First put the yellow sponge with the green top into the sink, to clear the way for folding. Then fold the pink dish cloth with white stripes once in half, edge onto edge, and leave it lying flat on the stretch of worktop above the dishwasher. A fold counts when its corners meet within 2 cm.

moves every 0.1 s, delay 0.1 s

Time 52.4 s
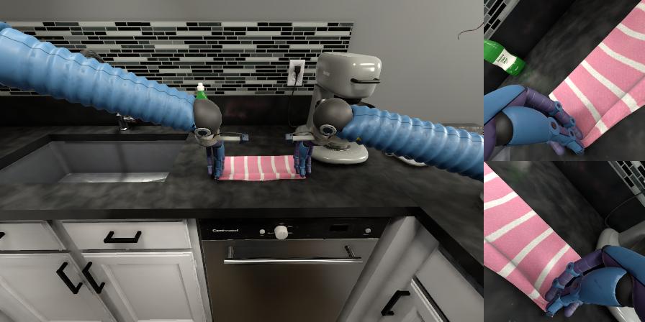C531 R553593392500600496498504600000t514532644i524543643m506545642r490542638e662557313 L485593391500600495502495400000t515469644i523457642m506457642r490458637e381491319

Rt502515499i497493496m500496497r500502500 L499499499t501486499i498506497m499503498r500498500
Rt502505500i499503498m500504499r500509500 Lt500495500i499496499m500494500r500491501
Rt501494501i500513500m500513500r500513500 Lt500505500i500486500m500485500r500483501
Rt501489501i501516500m500515500r500516500 Lt500510500i500484500m500485500r500488499
Rt500488500i499514500 Lt500511500i500487501m500488500r500490499
Rt500494500i499506500r500507500 Li500494500m500495500
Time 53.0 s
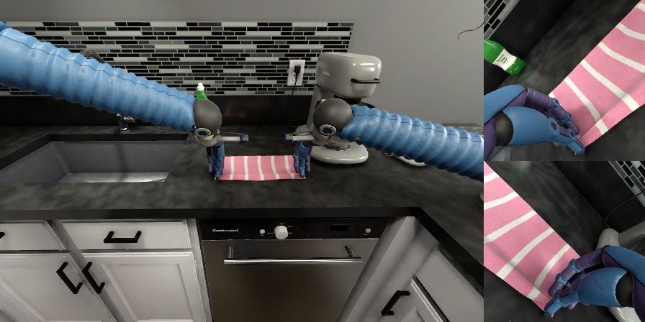C531 R553593392500600496498504600013t515527645i524555642m506557642r490555638e662557313 L485593391500600495502495400014t515473645i523444642m506444642r490443638e381492319

Rm500501500 Li500499500
Rr500501500
R499498496 L499498497
R499497492 L499496492
R499493489 L499493489
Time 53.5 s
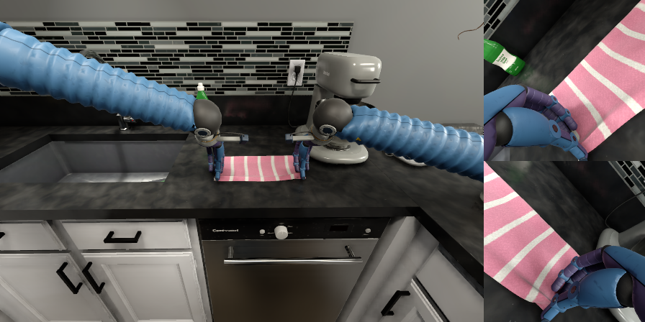C531 R553593392500600496498504600025t515521645i523561642m506561642r490562638e663557312 L485593391500600495502495400025t515478645i523439642m506439642r490439637e381492319

R500487489 L499488489
R500481490 L499482491
R499475491 L499476491e500489492
R499470489 L499471488
R499466483 L500466483
